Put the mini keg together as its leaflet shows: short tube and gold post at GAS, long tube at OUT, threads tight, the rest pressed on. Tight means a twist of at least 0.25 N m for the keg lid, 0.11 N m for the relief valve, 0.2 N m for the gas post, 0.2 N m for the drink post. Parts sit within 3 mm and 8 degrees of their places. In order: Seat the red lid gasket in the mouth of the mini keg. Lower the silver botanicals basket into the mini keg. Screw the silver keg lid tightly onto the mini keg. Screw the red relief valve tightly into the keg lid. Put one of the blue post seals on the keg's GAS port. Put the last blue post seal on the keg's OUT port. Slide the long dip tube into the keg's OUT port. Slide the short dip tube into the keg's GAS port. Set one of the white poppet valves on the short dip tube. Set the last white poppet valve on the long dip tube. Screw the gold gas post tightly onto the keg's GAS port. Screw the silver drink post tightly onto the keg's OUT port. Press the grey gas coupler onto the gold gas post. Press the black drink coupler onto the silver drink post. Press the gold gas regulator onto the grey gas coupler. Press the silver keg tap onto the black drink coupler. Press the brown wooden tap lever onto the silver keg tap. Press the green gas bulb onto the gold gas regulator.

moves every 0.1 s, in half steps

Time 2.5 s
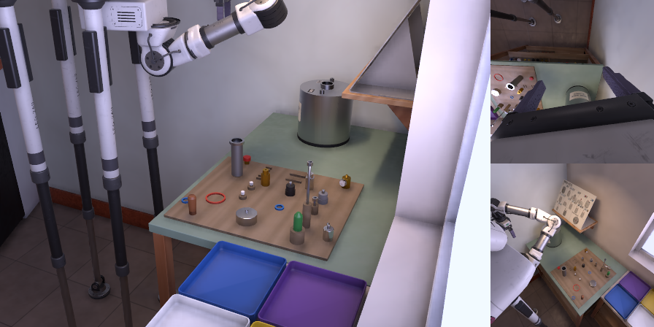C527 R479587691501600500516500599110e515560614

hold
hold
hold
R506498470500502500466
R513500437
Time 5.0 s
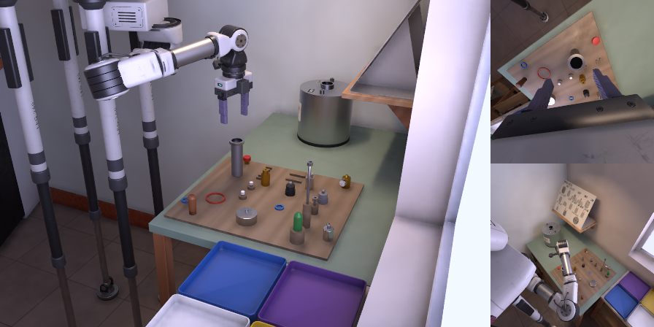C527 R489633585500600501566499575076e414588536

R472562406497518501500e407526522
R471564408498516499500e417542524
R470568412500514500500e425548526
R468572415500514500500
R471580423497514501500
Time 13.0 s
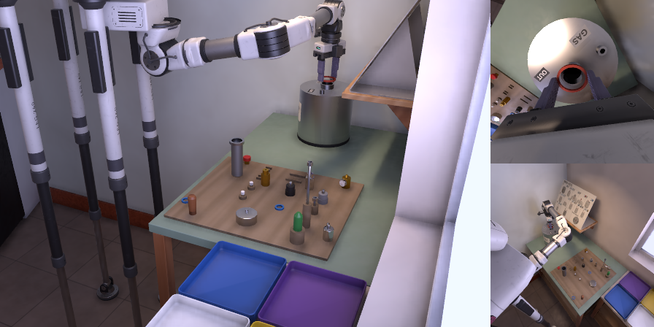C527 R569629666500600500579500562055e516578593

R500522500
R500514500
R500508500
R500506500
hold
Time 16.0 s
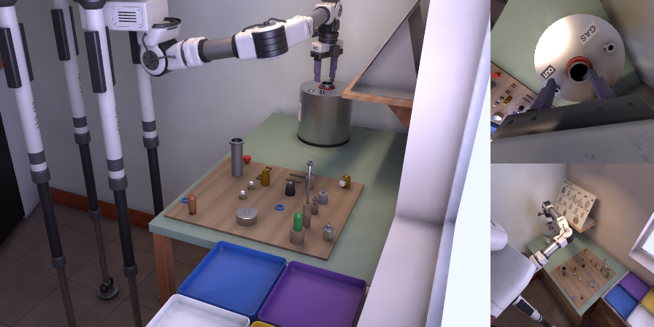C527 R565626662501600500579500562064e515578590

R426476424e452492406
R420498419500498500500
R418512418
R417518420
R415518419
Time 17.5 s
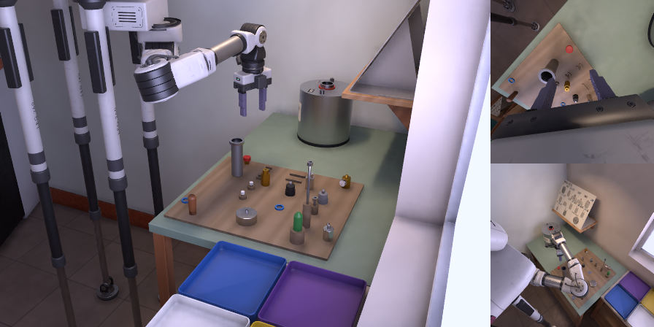C527 R501636600501600500577499564064e444589534

R434538417
R447538434
R464536456
R482522478
hold
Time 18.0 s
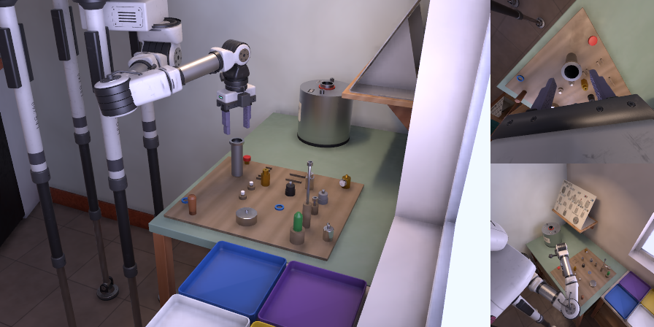C527 R491644588501600501577499564064e419598534

hold
R500500500
R500504500
R501524498
R504542497
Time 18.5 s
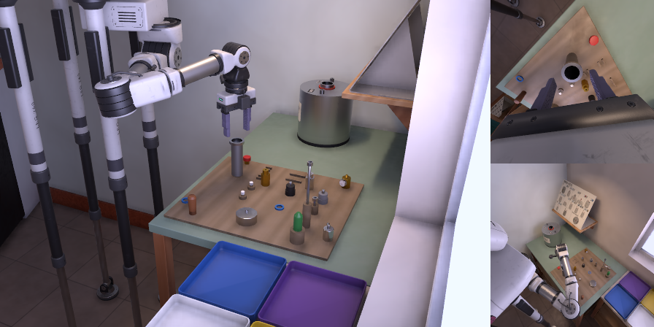C527 R491646588500600500577500564064e419599534

R501544498501500503500
R501532498
R500518500500500500500
R500510500
R500506500
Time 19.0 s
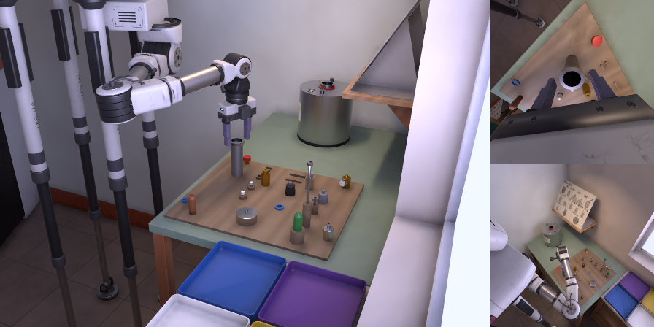C527 R491653588500600501577500564064e419602535

hold
hold
R500500500500500500468
hold
hold
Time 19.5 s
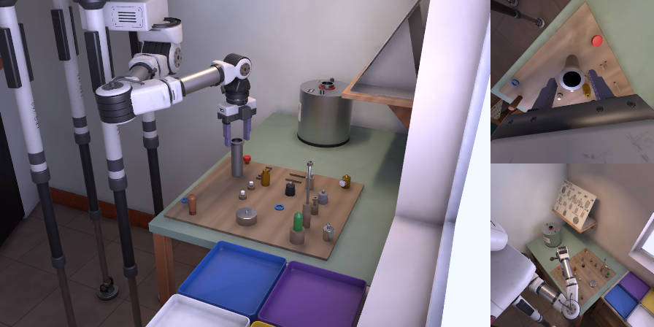C527 R491653588500600501577500564062e418603535

hold
hold
hold
hold
hold
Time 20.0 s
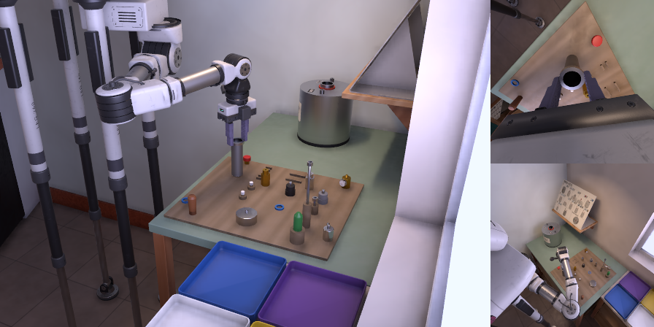C527 R491653588500600501577500564044e418603535

hold
R504480506e510496498
R510460516e527482495
R529446536
R550444553
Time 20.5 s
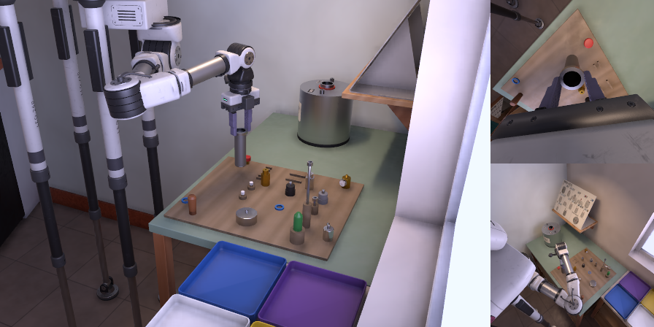C527 R494647591500600500577500564044e425599534

R564442565
R567444568
R567442568
R568442566501502498500
R569442565
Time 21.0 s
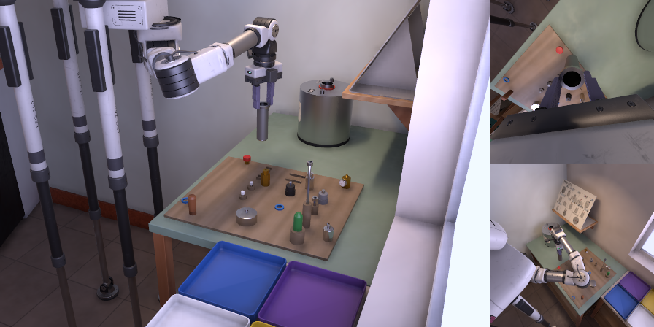C527 R513630609500600500577500563044e457587537

R569442565
R568442566
R566442565498502499500
R566442565
R568442566
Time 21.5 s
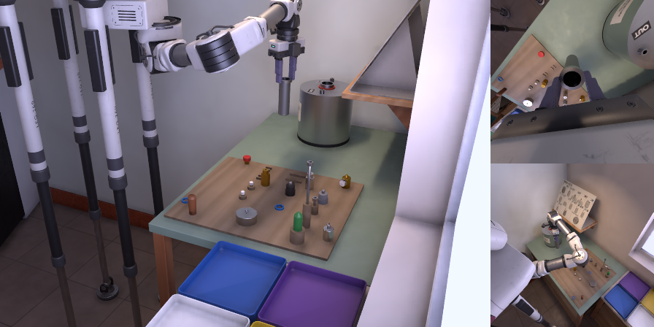C527 R531615626500600499578501562044e481575550

R568444566
R568446566
R567450568501502498500
R568450571
R568454571
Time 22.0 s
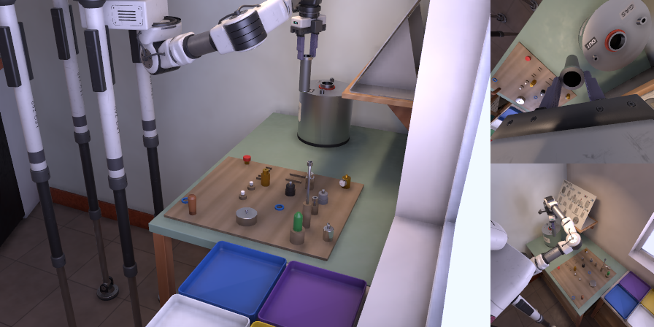C527 R547603641500600500579500562044e498566568

R569456573
R571462574
R570472576
R565490572
R558510564
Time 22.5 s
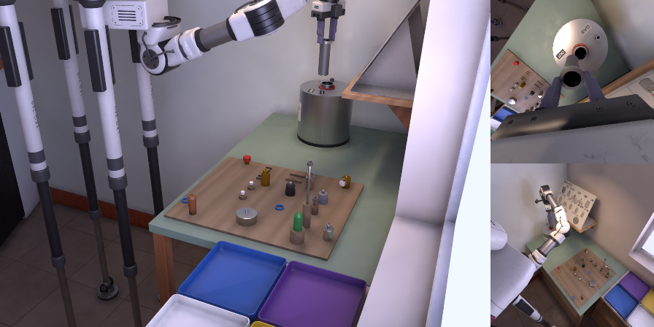C527 R566595662500600500579500562044e511562592

R539524539500502500500
R518528518
R505518503
hold
hold
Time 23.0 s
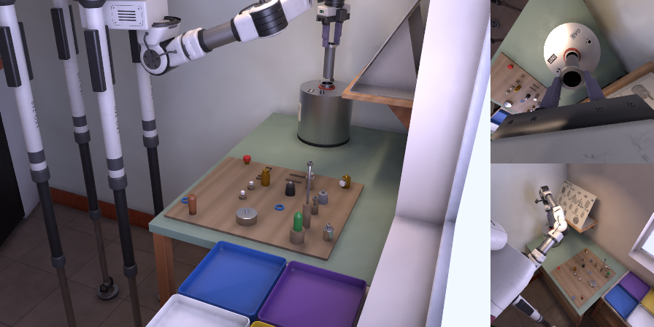C527 R570599666500600500579500561044e514564599

R501516498
R501530498
R501530498
R500520500
R500510500
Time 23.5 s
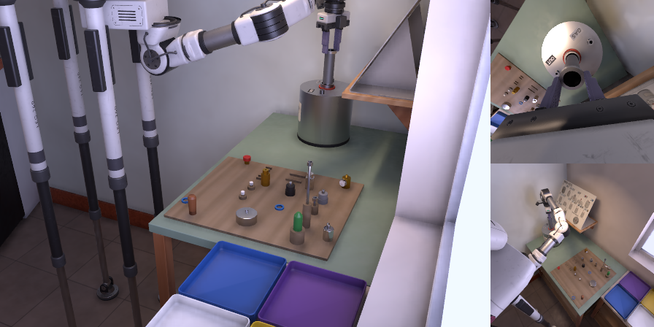C527 R570604665500600500579500561044e514566597

R500506500
hold
hold
hold
hold
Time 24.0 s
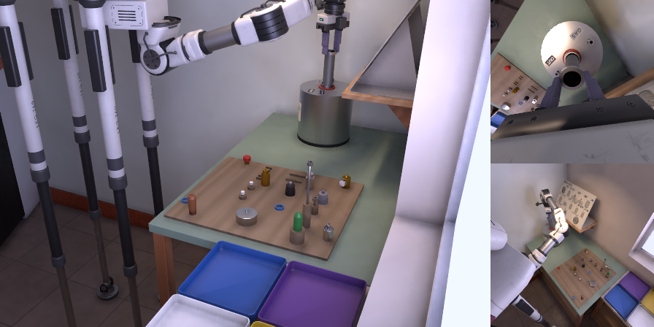C527 R570605665500600500579500561044e514567597

hold
hold
hold
R497536501
R497574501
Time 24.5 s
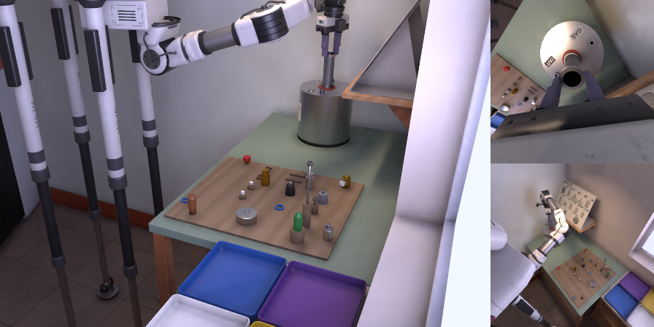C527 R570609666500600500579500561044e515568596

R500596500
R500590500
R498574499
R498556499
R500536500
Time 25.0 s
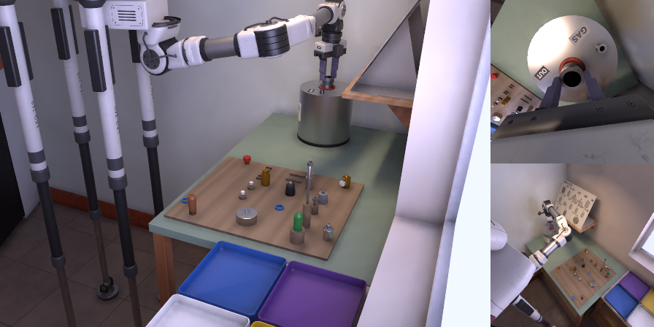C527 R570629665500600500579500561044e516578593

R500522500
R500512500
R500508500
hold
hold
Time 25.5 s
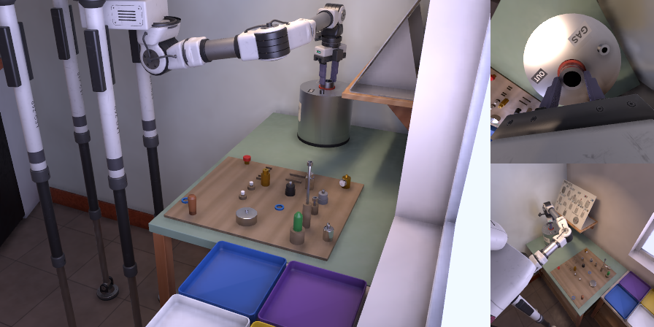C527 R570631665500600500579500561044e516579593

R500502500498500499514
R500502500498500499513
hold
hold
hold
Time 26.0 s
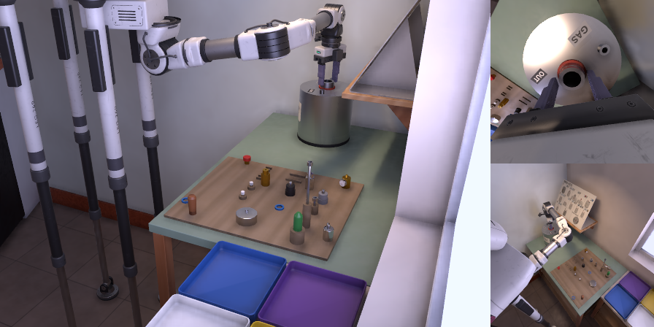C527 R570631665500600499579500561057e516579593

hold
hold
hold
R500488500
R498478495500500500519
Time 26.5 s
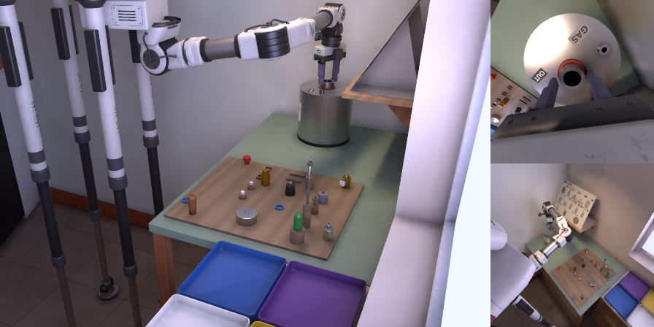C527 R570630665500600499579500561057e516579593

R484468468
R469466436
R457470410
R452480401502500501500
R450490398
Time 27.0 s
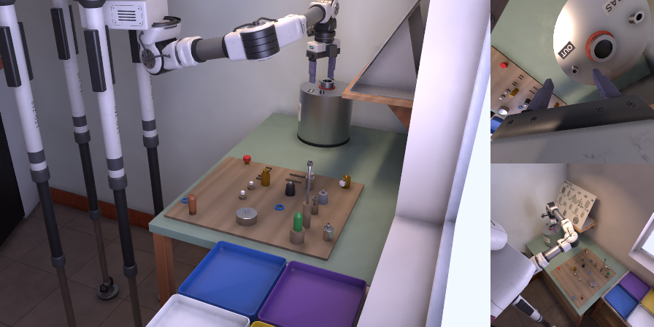C527 R560623647501600500579499561076e508575577

R448494397
R448500397
R447504399500498500500
R447510399
R444512400
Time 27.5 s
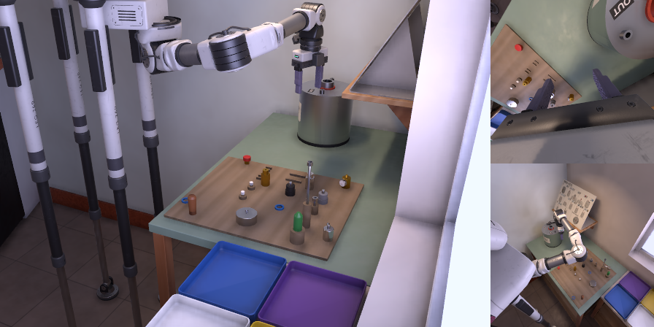C527 R546624621501600500579499562076e489576555

R444516400
R445520402
R445526402
R445528402
R446532405
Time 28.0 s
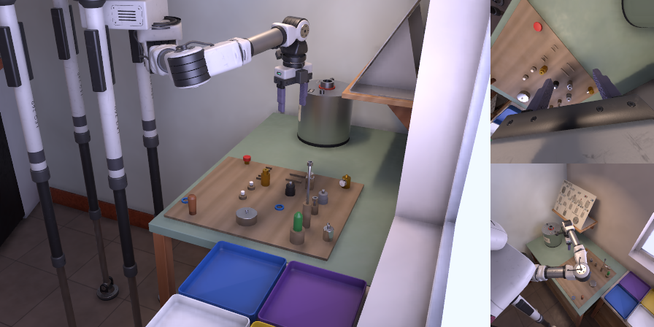C527 R531630596501600500579499562076e464582540

R446534405
R448536406
R448538406499500502500e401536479
R450540407
R451542405
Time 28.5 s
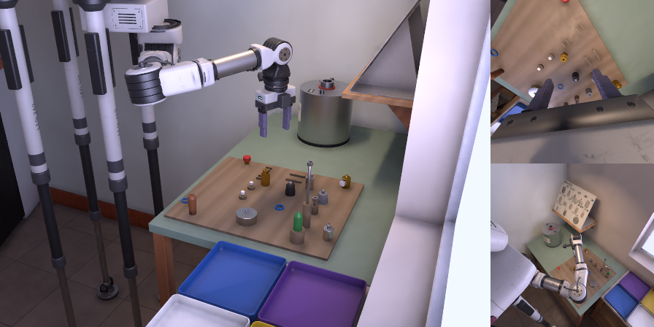C527 R517640572500600500578500562076e438591534

R453540404
R453544404
R458544404
R460546403
R463546402
